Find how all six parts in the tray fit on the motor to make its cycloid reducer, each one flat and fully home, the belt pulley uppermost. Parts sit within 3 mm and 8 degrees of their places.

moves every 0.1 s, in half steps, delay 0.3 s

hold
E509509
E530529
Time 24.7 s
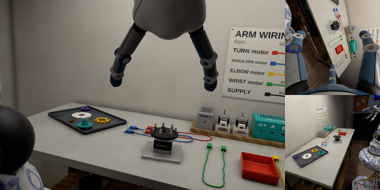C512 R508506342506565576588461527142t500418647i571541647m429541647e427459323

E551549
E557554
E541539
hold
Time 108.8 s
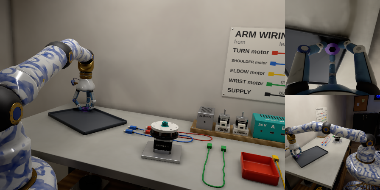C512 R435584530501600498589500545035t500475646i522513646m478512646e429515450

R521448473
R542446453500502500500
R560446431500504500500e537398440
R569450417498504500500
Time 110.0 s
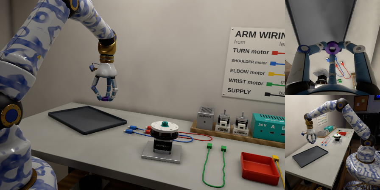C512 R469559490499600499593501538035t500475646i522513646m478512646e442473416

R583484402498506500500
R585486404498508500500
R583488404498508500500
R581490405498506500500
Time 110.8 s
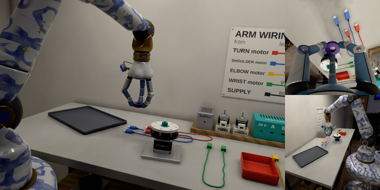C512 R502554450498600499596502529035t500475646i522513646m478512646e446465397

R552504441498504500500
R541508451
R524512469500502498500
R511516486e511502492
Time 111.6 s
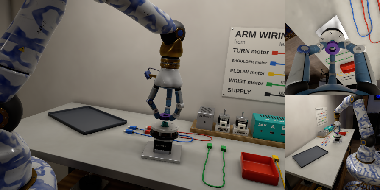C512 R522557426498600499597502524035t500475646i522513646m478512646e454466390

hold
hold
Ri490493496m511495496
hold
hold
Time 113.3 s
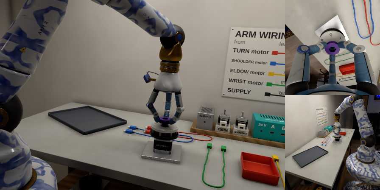C512 R521559426498600499596502527034t500475646i522512646m478512646e455466391

R498500502
R504500499
hold
R498502500
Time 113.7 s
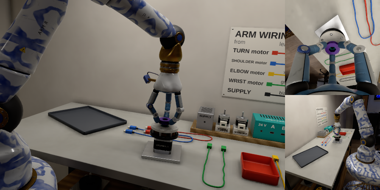C512 R521559426498600499596502527035t500475646i522513646m478512646e454466391

hold
hold
hold
hold
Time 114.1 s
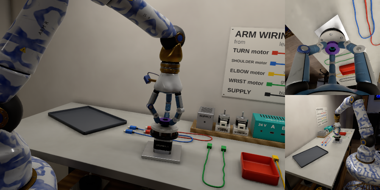C512 R521559426498600499596502527035t500475646i522512646m478512646e455466391

R500502500
R500506500
R500508500
R500508500
R500508500
R500506500
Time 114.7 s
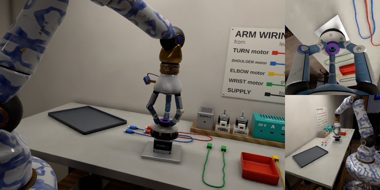C512 R521560426498600499596502527035t500475646i522512646m478512646e455466391

hold
hold
Rt500504499i495497498m506497498
R500500500t500501500i499500500m501500500
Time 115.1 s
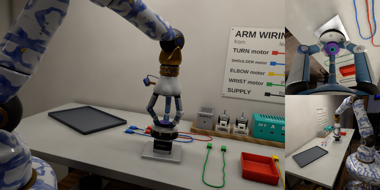C512 R521562426498600499596502527036t500474647i522513646m477513646e455466391

Rt500499500i501500500m499500500
R500500500t500498500i501501500m498501500
Rt500498500i502501500m498501500
Rt500497500i502501500m498501500
Ri503502500m498501500
Rm497501500
R500498500i503502500m497502500
R500492500t500493500i509505500m493504500
R502484500t500488500i512507500m489507500
R504468501501500496500t500483500i515508500m486509500
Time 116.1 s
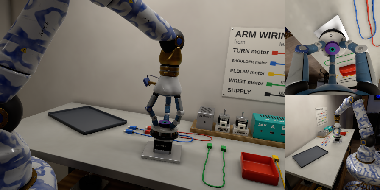C512 R521561426498600499596502527044t500470647i526515646m473514646e455466391

R507452505506502489500t500482500i515509500m484510500
R512430508517500472500t500481500i516509500m484510500
R516416509528500454500t500481500i516510500m483510500
R516414509535500440500t500481500i517510500m483510500
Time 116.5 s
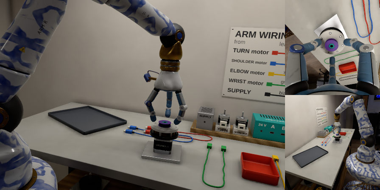C512 R522556426501600500596500527071t500456647i538522646m462521647e454466390

R514422509540500431500t500481500i517510500m483510500
R512436508540500433500t500484500i516509500m484509500
R507450507537500440500t500491501
R507462505526500454500t500493500
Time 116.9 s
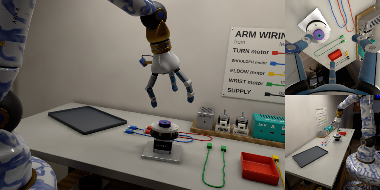C512 R527539429537591520589459522117t500433647i557533647m442533647e438459380

R505472503515500473500m499501500
R505486503508498488500t500498499
hold
R500500500500500500500
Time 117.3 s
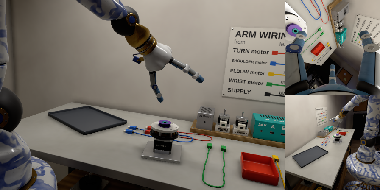C512 R530528431568564537566425509142t500419647i571541647m429541647e422456370

hold
hold
hold
hold
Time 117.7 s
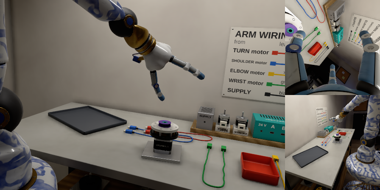C512 R531527431569561539563423508142t500418647i571541647m429541647e421456369

hold
hold
hold
hold
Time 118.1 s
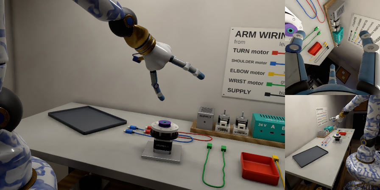C512 R531527431569561539563423508142t500418647i571541647m429541647e421456369

hold
hold
hold
hold
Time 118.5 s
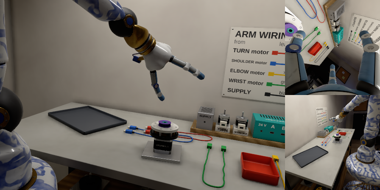C512 R531527431569561539563423508142t500418647i571541647m429541647e421456369

done
